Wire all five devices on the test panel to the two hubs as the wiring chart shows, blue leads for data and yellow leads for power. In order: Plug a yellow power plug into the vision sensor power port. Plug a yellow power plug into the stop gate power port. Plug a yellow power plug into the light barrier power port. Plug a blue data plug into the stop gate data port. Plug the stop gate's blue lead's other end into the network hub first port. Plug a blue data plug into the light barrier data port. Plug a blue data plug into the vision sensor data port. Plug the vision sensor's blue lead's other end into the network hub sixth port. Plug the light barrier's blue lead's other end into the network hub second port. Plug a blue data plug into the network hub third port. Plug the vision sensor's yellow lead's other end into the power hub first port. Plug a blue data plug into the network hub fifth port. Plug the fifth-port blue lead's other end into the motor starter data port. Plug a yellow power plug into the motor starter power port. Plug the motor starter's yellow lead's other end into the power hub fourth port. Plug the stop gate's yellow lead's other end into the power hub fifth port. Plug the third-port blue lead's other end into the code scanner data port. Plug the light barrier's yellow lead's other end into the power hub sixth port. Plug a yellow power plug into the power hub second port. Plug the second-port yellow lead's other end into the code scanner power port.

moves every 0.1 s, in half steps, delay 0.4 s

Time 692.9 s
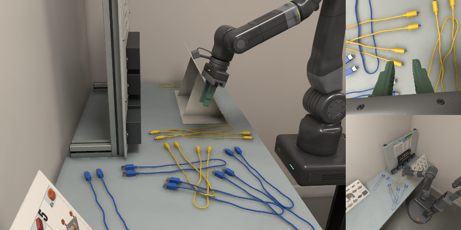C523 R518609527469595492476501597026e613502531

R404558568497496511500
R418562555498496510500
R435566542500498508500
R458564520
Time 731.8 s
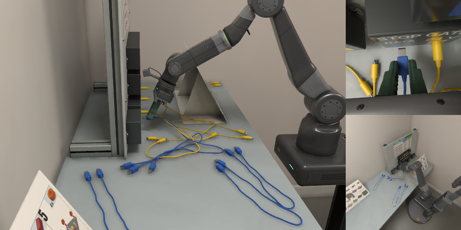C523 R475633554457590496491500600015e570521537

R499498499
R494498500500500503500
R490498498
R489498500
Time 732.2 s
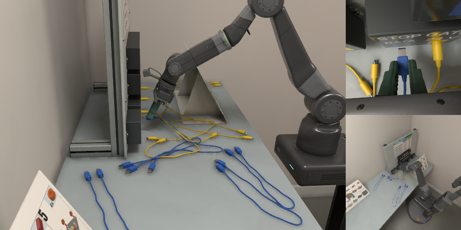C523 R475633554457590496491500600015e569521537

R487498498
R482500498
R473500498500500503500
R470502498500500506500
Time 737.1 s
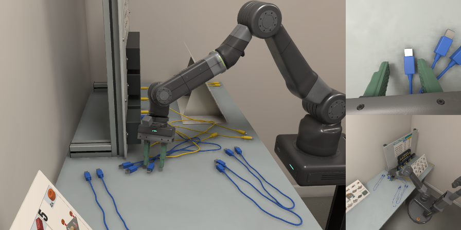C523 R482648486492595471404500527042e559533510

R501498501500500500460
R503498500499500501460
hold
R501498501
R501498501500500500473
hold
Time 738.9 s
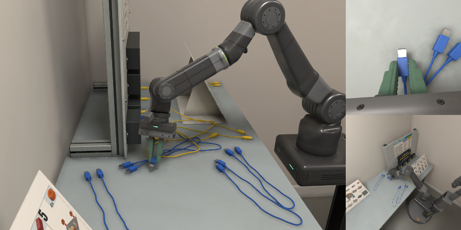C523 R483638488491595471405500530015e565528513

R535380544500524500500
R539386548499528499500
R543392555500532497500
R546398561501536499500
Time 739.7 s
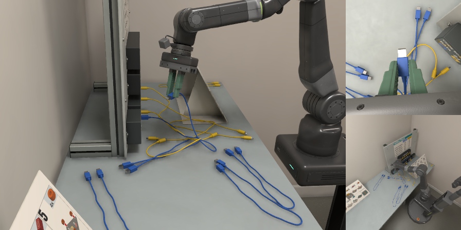C523 R498587507480595477423500564015e599506526

R496484592500540503500
R470516597500536503500
R454540600500534503500
R443556600500532503500
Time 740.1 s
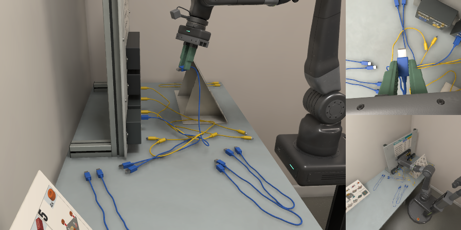C523 R506572524473595483447500585015e613502531

R437562597500528506500
R433568593500526506500
R435572586500526506500
R437578564501520504500
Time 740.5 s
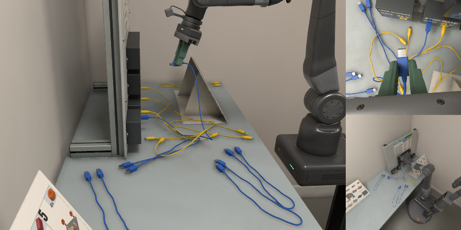C523 R497580546468594490471500596015e604504535

R441580539501512504500
R449568515
R460548502501502501500
R477524496
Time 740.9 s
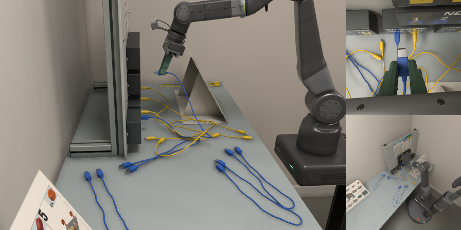C523 R484593562464593495488501599015e592509539

R493508496
hold
hold
hold
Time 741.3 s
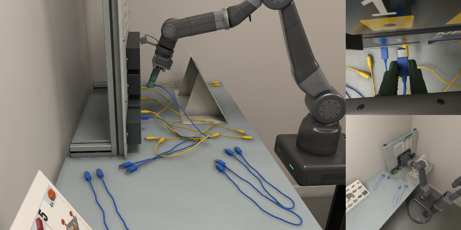C523 R474607566464593497492500600015e577516541

hold
hold
hold
hold
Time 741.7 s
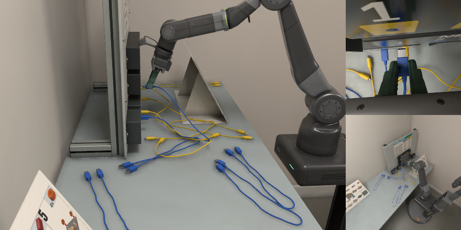C523 R474607565463593497491500600015e577516541

hold
R499498499
R496498498499500501500
R492498497
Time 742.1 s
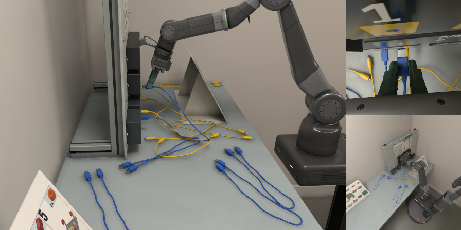C523 R474607565463593497491500600015e577516541

R490500498
R486500497
R483500497
R475500496501500504500
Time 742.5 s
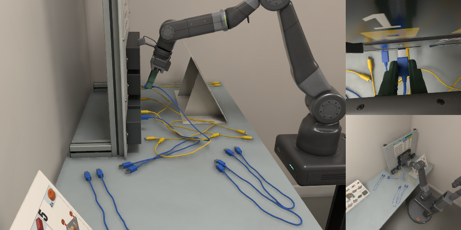C523 R472607565463593496491500600015e576517541

R472500496500500508500
R473500498
R482500498
R490500498501500504500
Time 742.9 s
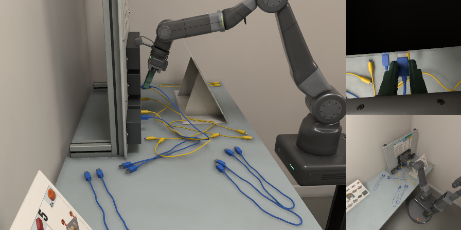C523 R470607565464593496491500600015e574518541

R497498500501500501500
R499498499
hold
hold
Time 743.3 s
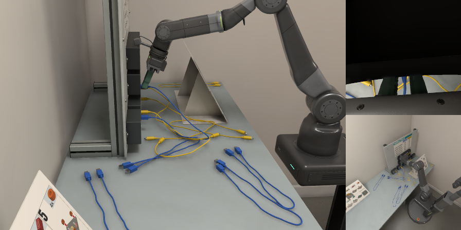C523 R469607565463593496491500600015e573519541

R499498499500500500500
R501500499500500500512
hold
hold
hold
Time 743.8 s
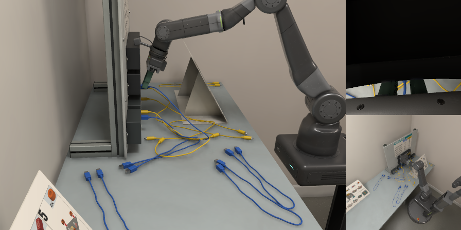C523 R469607565463593497491500600015e573519541

hold
hold
R504492499
R513472499
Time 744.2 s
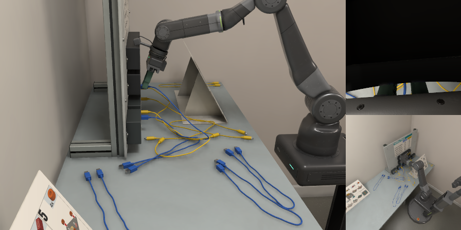C523 R469607565463593497491500600027e573519541

R523454498500502500500
R540454490500508500500
R553470475500514500500
R571490456500524500500
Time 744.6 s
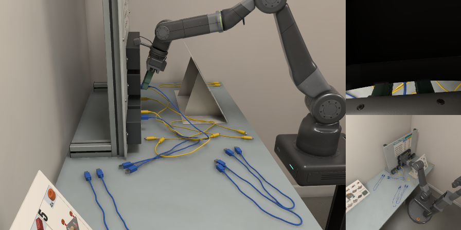C523 R469606565463593497491500600027e575518541

R587510441500534500500
R594524434500538500500
R594530434500538500500
R593534435500540500500
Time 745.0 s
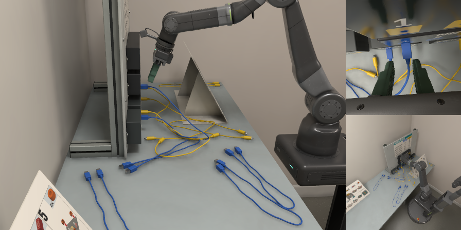C523 R478598561463593499499500600027e586511538

R594536434500540500500
R594538434499540499500
R594538434499540499500
R593540435500538500500
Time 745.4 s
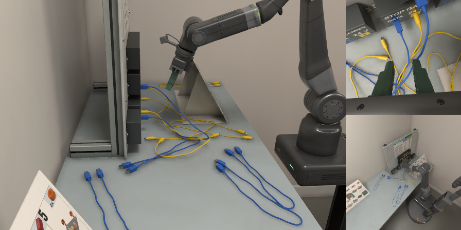C523 R496603549464593509523500597027e598506533

R593542435500538500500
R593542435499540499500
R591544434499540499500
R588548436499538499500
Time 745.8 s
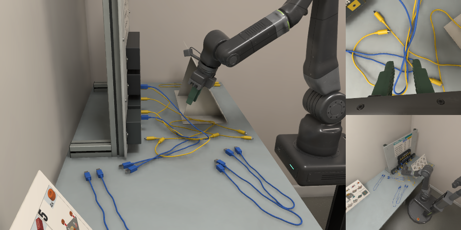C523 R518612533469593520554500584027e611503527

R581552443499536499500
R559560461497528500500
R536568480497518500500
R514568495
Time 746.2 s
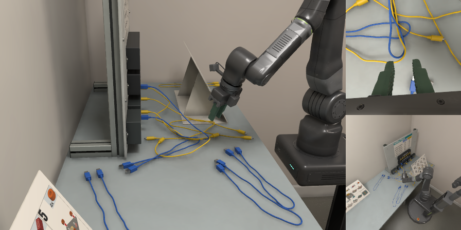C523 R538621519475593529576500566027e614503522

R501558501
R498534504499500499500
hold
R501500501
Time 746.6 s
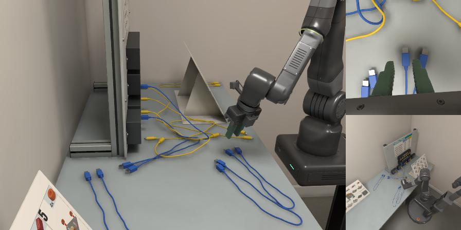C523 R549635512480593532586500551027e607506513

hold
hold
hold
R500500503
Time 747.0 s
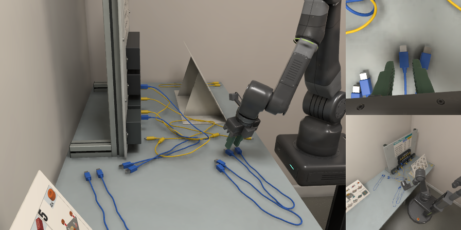C523 R549641512481593532586500551027e603508510

hold
R500500503
hold
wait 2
R500516506499502499500
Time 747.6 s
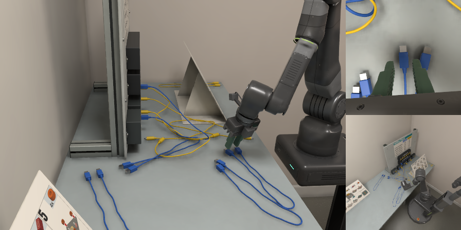C523 R548641512481593532586500551027e602508510

R497534511497504497500
R495538510
R497530506497502500500
R500516503
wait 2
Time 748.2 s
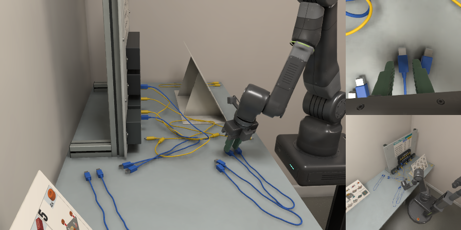C523 R548646514483594531587499550027e599509509

R501500501500498500473
hold
R500498500500500500500
R500498500
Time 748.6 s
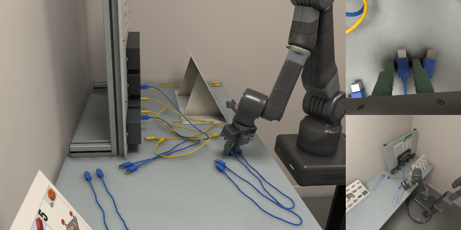C523 R548649514483594530587500549027e595511507

hold
hold
hold
hold
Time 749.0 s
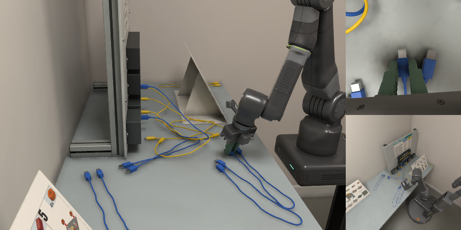C523 R548649514483594530587500550015e595511507

R500472503
R497438506500498500500
R495404510500494500500
R492384515500492500500
R489374518500490500500
R487372518500488500500
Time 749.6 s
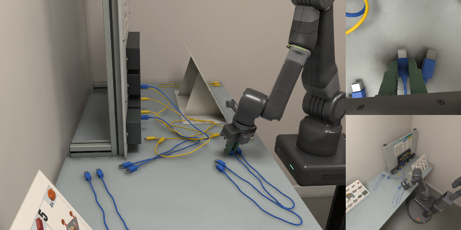C523 R547647514483594530587500550015e596510508

R484372521501488499500
R481372523501488499500
R476376530500488497500
R471380536499486499500
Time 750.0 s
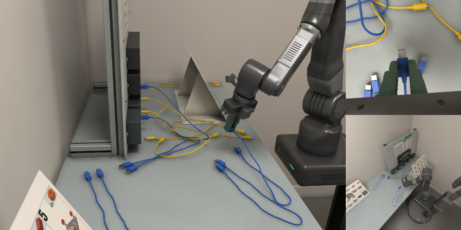C523 R545620517481594528583501556015e621501526

R460396548497484497500
R451416559497484497500
R437450573496482496500
R425480584496480493500
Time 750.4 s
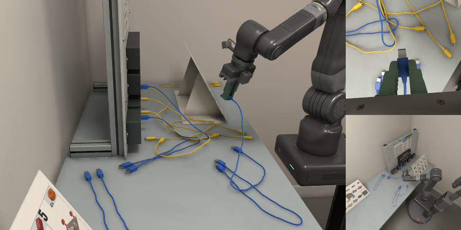C523 R541593522479594525577500564015e634500535

R421508591495480491500
R420524594495482491500
R423536594496482493500
R425544592496482493500
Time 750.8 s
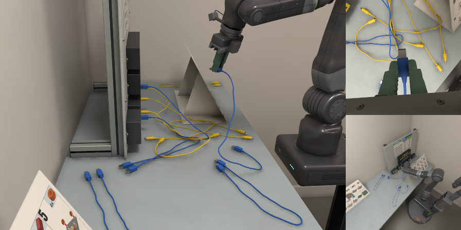C523 R531578534479596520569501572015e632500534

R426550591495484494500
R426554591495484494500
R429556591497482494500
R431556590499482496500
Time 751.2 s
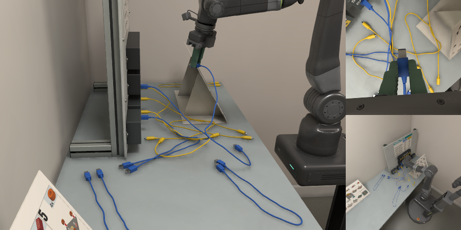C523 R514582554483598513558500581015e613502534

R433556590500482497500
R435558591500480497500
R439562593501478501500
R443564591503476506500
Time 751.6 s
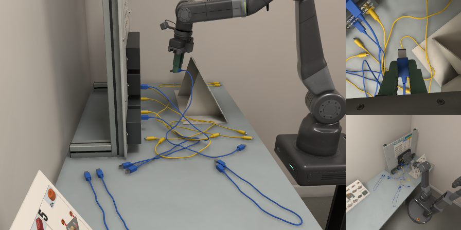C523 R496595576487599506546500589015e585512543

R450564590502474511500
R458564586504472516500
R466560581505472520500
R471558571504470521500
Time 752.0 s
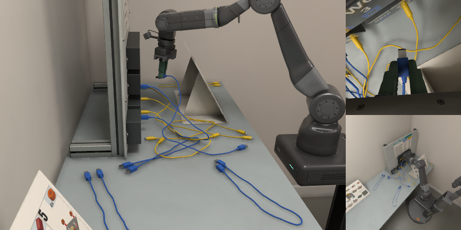C523 R484606594488599504533500594015e571522552

R475554561502472520500
R480552552501476518500
R483544538501480516500
R488536525501486510500
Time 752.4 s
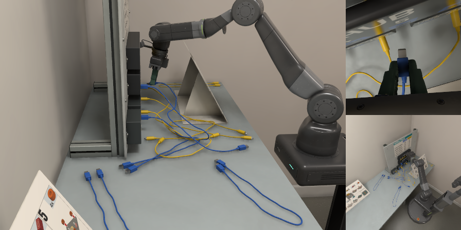C523 R473621615476597502511500599015e560535566

R495520513
R500506503500498503500
hold
hold
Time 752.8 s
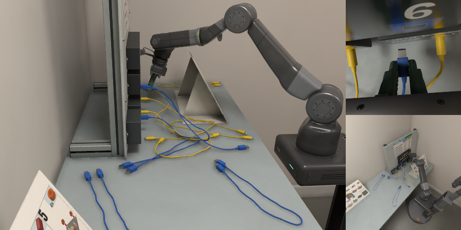C523 R469632625465593497493500600015e557543574

hold
hold
R503498494
hold
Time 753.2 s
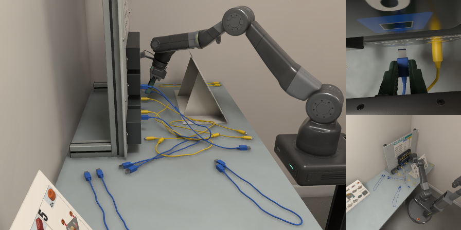C523 R468634627463593497491500600015e557543575

R503496494
R503496497
hold
hold
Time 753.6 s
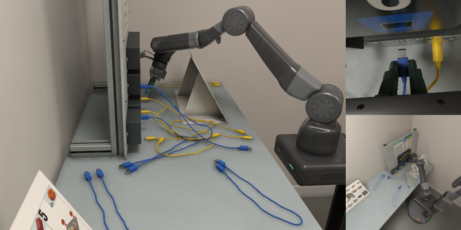C523 R468634626463593497492500600015e557543575

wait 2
R499498499
R494498500
R490498498
R489498497
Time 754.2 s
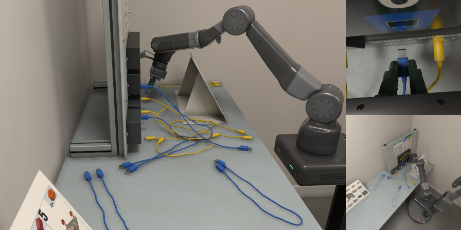C523 R468634626463593497492500600015e557543574

R486498497
R483496497
R475498496500500506500
R472498496500500508500
